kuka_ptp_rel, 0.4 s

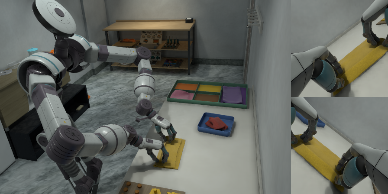R joints 86 52 -113 119 0 -59 99, 614 -155 29, 24 3 -97, 96 12 25, 15, tips 21 41 153, 30 77 154, 6 76 155. L joints 88 40 -114 114 3 -57 96, 633 37 28, 24 -7 -97, -93 29 -25, 15, tips 21 -41 152, 30 -76 154, 6 -76 154. Torso joints 531. Base. Camera 842 -1306 1024, -21 87 -45, 98 20 -7

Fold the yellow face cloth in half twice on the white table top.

R: PTP_REL {A1 4.91, A2 -1.50, A3 -1.65, A4 -1.75, A5 14.50, A6 2.64, A7 -6.23}
R: GRIP(17.9)
R: SET_thumb({thumb_x 0.3, thumb_y -1.2, thumb_z 0.4})
L: PTP_REL {A1 5.04, A2 -2.18, A3 -2.08, A4 -2.00, A5 15.05, A6 2.31, A7 -5.71}
L: GRIP(18.8)
L: SET_thumb({thumb_x -0.3, thumb_y 2.2, thumb_z 0.4})
